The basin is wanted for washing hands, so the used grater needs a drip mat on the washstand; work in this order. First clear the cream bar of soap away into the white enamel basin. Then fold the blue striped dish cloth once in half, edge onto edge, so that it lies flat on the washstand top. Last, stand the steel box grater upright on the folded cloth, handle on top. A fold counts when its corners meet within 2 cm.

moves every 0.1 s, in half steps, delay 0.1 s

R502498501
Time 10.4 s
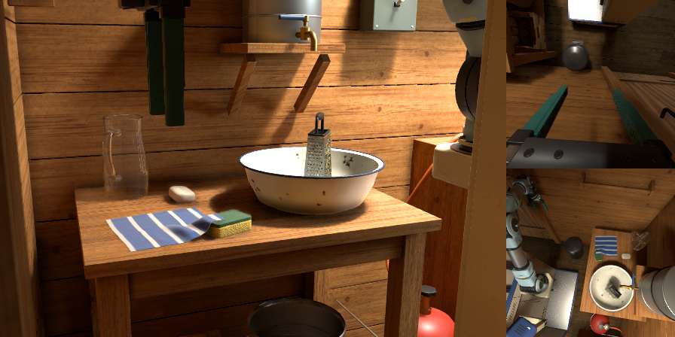C513 R477518385500600500535500406080e550428431

R500502516500496500500
R498506538500492500500
R494510565501486498500
R493516587501480498500
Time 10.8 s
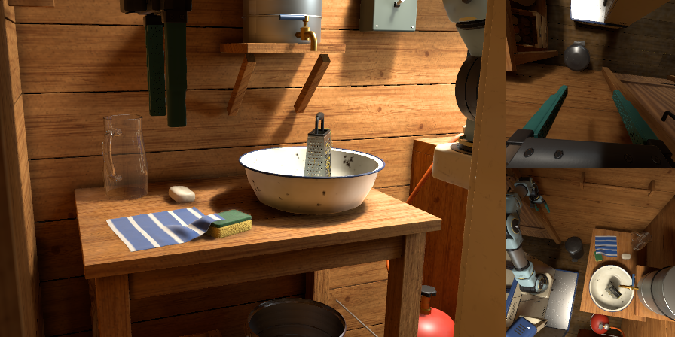C513 R476520392501600500541500409080e550427434

R492518603501476498500
R492520610502474496500
R491520612502474496500
R491520612501476498500
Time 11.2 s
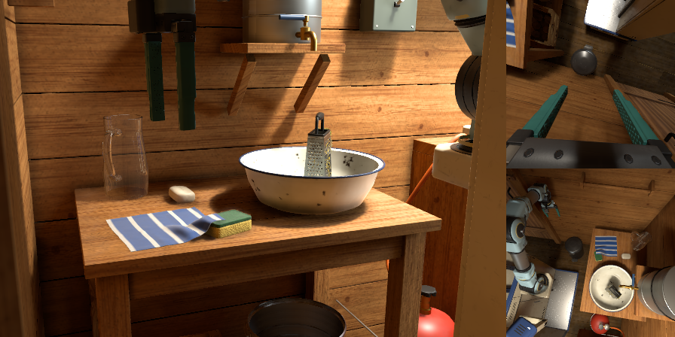C513 R474524412502600501555500417080e550426441

R491520612501476498500
R491520612504474497500
R491520612504474497500
R491522612503474499500
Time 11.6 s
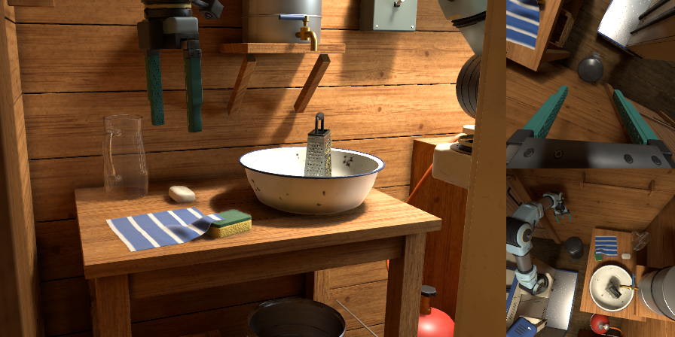C513 R472528436504600503570500429080e549426450

R490522611503474499500
R490520611504474497500
R490520611504476497500
R492520610503476499500
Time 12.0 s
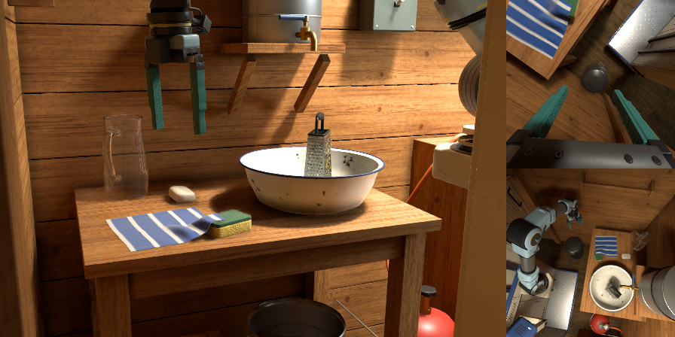C513 R470533460504600505582500443080e547427458

R491520612503474499500
R491520612503474499500
R491520609503474499500
R490520611504474500500
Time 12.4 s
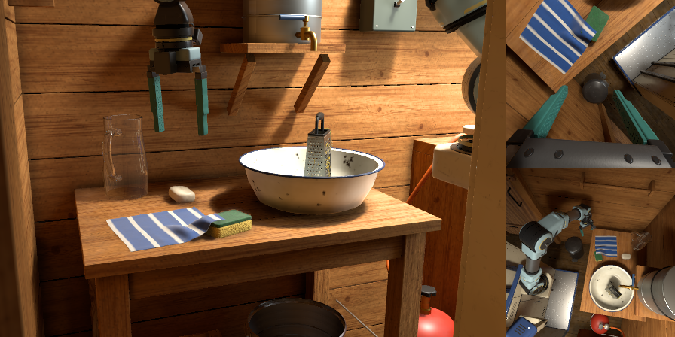C513 R467539488504600508593499463080e542431471

R490520611504476500500
R491522612504476500500
R491522609503474499500
R491520609503474499500
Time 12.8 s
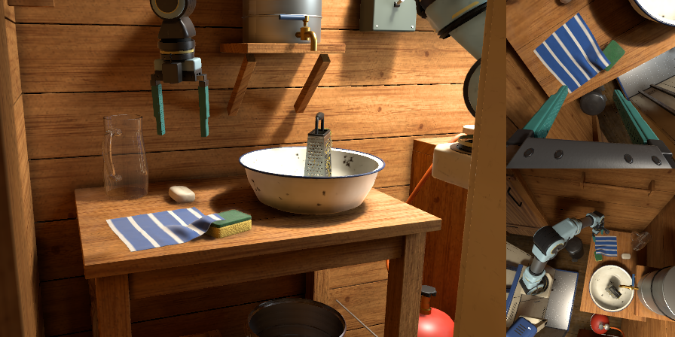C513 R465544512503599511598499481080e539437482

R490520611504476502500
R490520611504476502500
R491520609504474500500
R491520609504474500500
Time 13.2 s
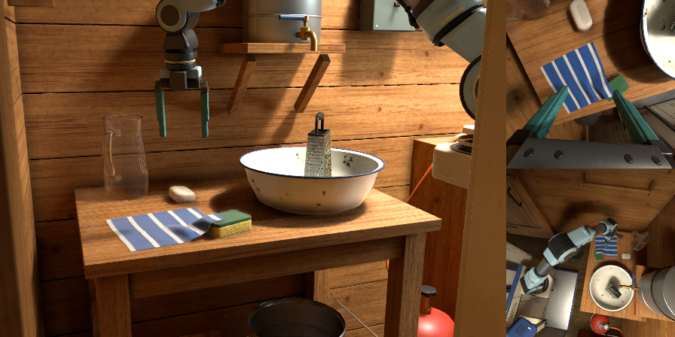C513 R462548536501599513600499500080e536446495

R491520609504474502500
R490520611504474502500
R488522610504476502500
R489526608504476502500
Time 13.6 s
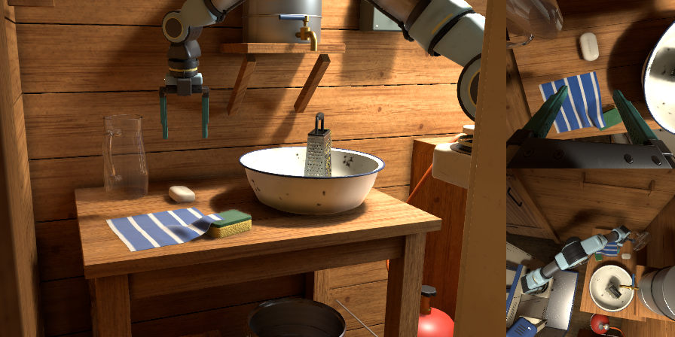C513 R460552556498599515599500517080e535454505

R491540595504478502500
R490558577504484502500
R493562551502490501500
R496550525
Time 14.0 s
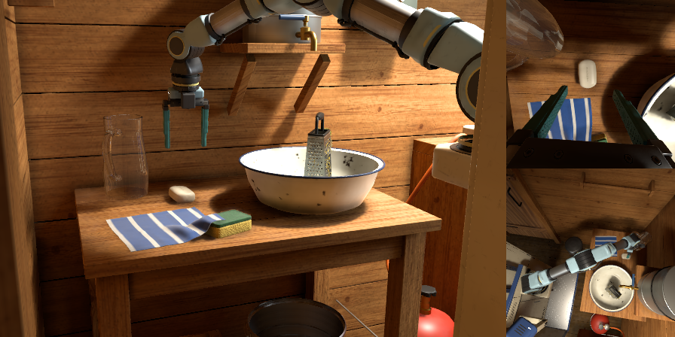C513 R457563576495599516595500531080e532470517

R499530511502498501500
hold
hold
hold
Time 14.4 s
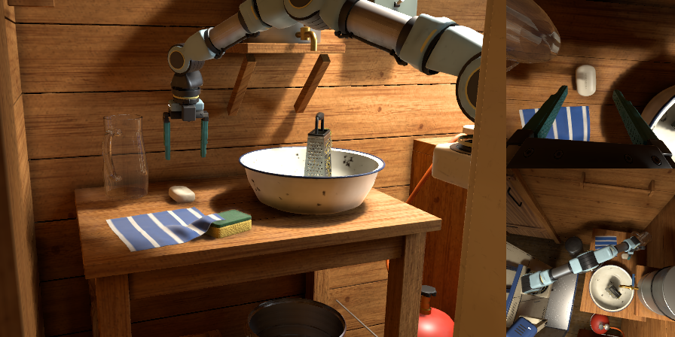C513 R457569578495599516595500532080e531477520

hold
hold
R502496496
hold
hold
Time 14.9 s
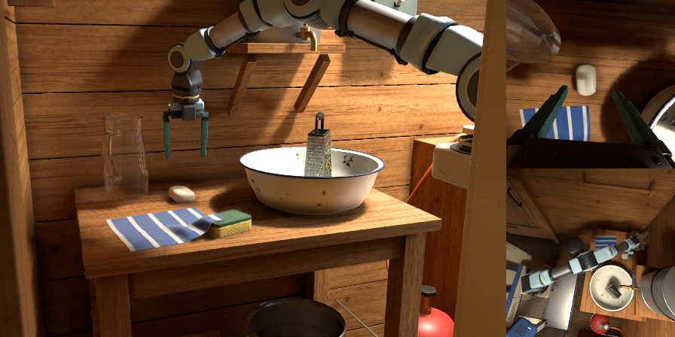C513 R457568578495599516595500532080e531476520

R501498498
hold
R501502498
R498516499
R495534497
R493550496
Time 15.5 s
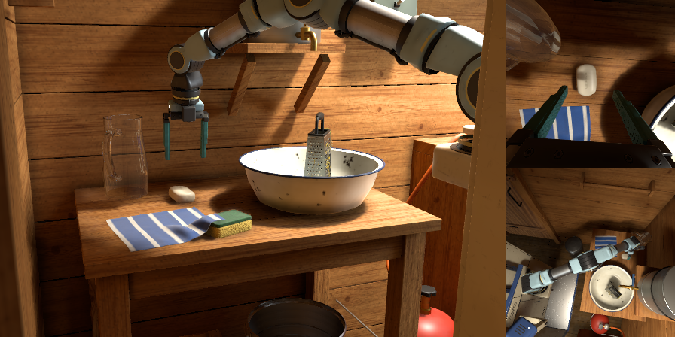C513 R457570578495599516595500532080e530477520

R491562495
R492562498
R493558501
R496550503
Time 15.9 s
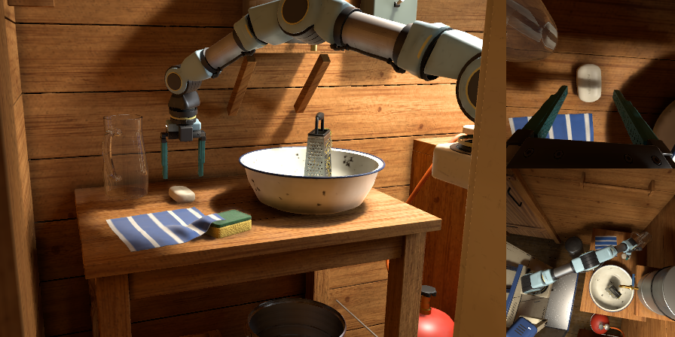C513 R455584577495599516595500532080e527488521

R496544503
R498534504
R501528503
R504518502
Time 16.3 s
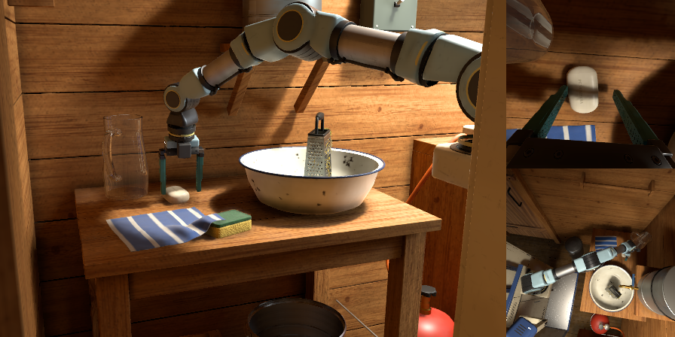C513 R453593578494599516595500532080e525494522

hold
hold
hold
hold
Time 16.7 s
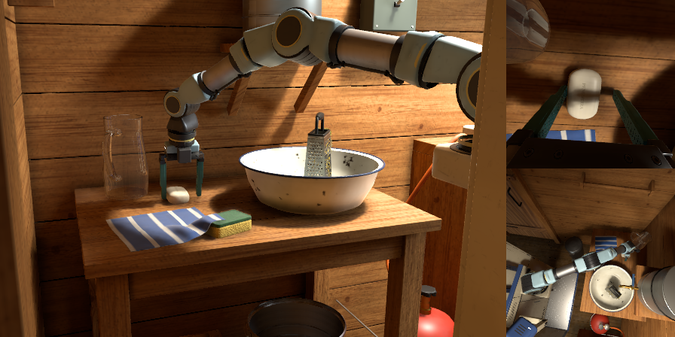C513 R454595578495599516595500532080e525495522

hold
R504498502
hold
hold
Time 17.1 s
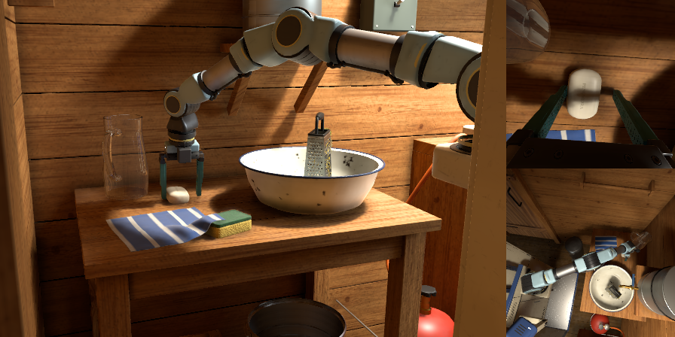C513 R454595578494599516595500532080e525495522

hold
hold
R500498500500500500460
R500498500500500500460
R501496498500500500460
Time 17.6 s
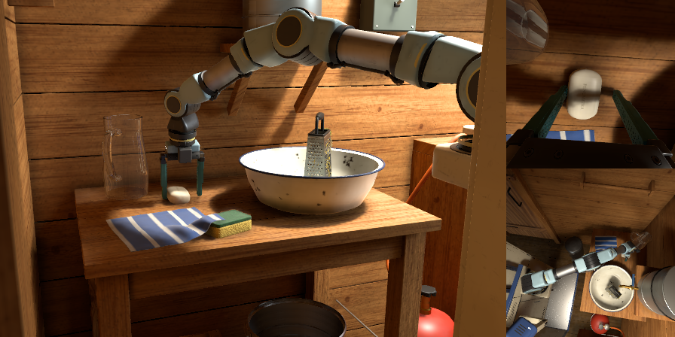C513 R454595578495599516595500532071e525495522

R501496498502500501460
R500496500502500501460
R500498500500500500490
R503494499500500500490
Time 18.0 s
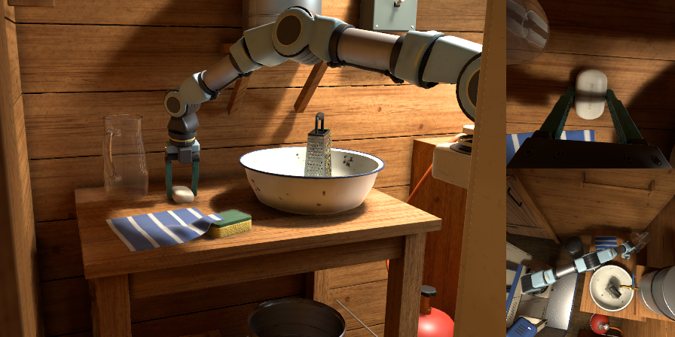C513 R454595578494598517595500532053e525495522

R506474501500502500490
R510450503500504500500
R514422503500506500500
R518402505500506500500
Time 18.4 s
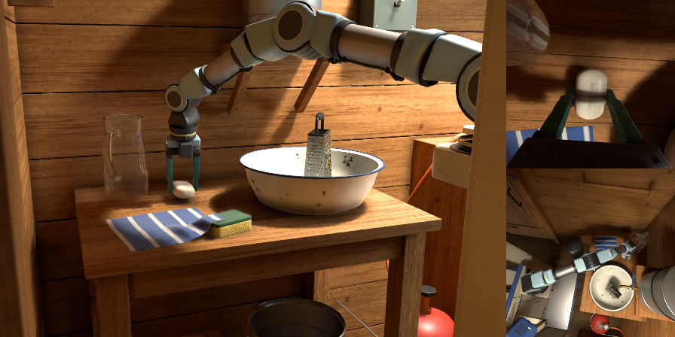C513 R455588579495598517595500530053e527487521

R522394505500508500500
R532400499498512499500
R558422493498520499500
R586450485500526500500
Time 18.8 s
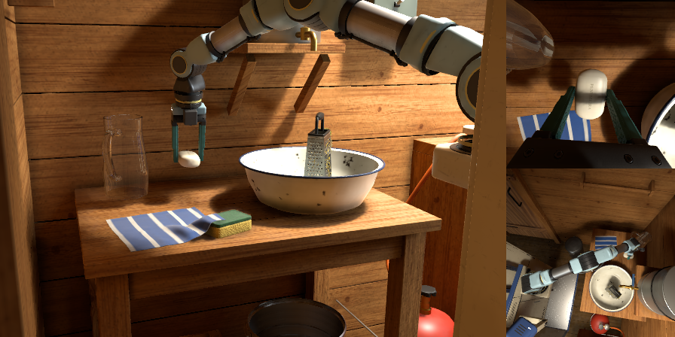C513 R461567579496598517597500523053e534470519

R600474479500528500500e548410474
R606486478500528500500
R607488479498528499500
R606486481498526499500
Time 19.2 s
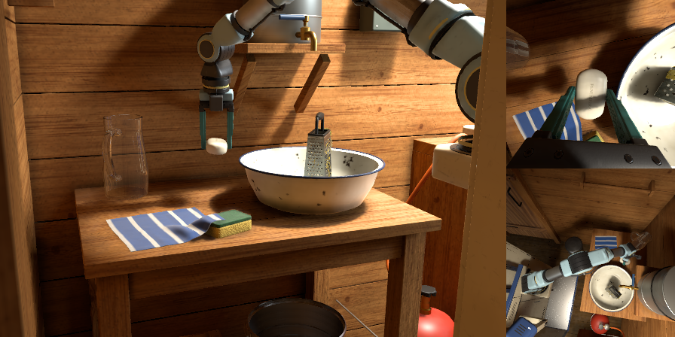C513 R483562575499598518600501502053e545452514

R605492482498524499500
R604502484500524500500
R591526488501520498500
R572550489499516497500
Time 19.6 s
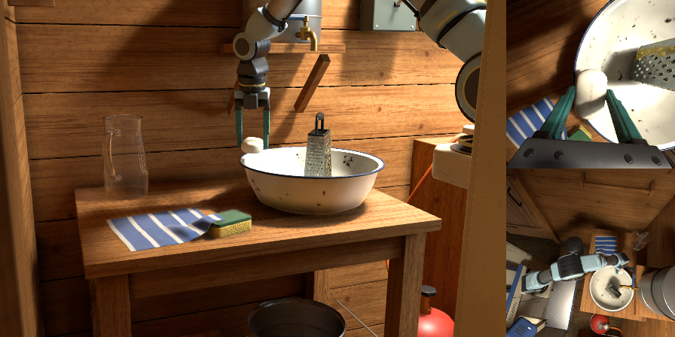C513 R505562572502598517599501484053e553443511

R554568493498512499500
R537576495500506500500
R530582496500504500500
R523578495500504500500
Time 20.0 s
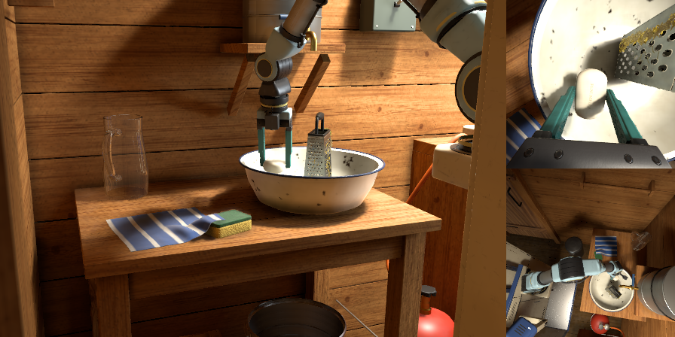C513 R516578571504599516597500477053e551449516

R520564497
R515548497502502501500
R511536497
R505526498
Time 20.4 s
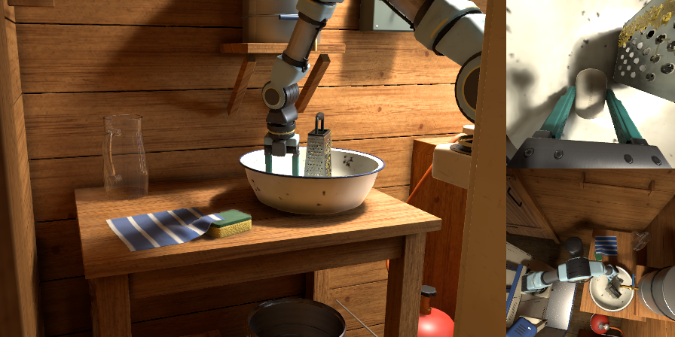C513 R520591570504599517597500474053e548455519

R503512499
hold
hold
R500496500500500500515
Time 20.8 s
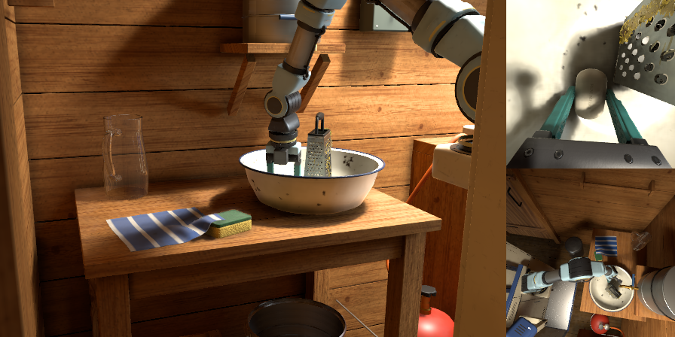C513 R520594570504598517597500474053e547456520

R500498500
hold
hold
hold
